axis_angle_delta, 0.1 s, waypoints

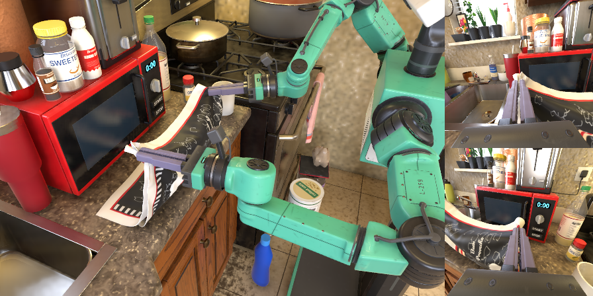R 542 114 185, 93 35 -13, 35 -93 0, 2. L 540 445 208, 100 8 0, 8 -100 0, 4. Camera 202 842 622, 31 -72 -62, -92 -39 0

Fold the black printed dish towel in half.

right position: -0.2 -0.1 -0.4; rotation: -0.52 0.65 -0.56 0.5; gripper: 0.0
left position: -0.1 -0.1 -0.6; rotation: 0.05 1.00 -0.03 1.5; gripper: 0.5
